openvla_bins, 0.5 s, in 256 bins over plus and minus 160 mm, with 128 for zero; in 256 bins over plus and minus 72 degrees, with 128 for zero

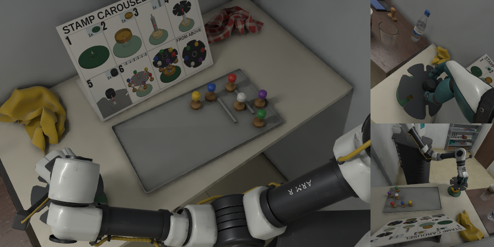R -270 140 752, -2 52 85, -73 -59 34, 41, tips 14 19 124, 24 75 125, 7 75 125, -10 40 64, -21 38 58. Base. Camera 885, 2 -52 -85

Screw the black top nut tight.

128 128 128 129 127 126 110 128 128 128 128 128 128 128 128 128 128 128 129 128 129 129 128 128 128
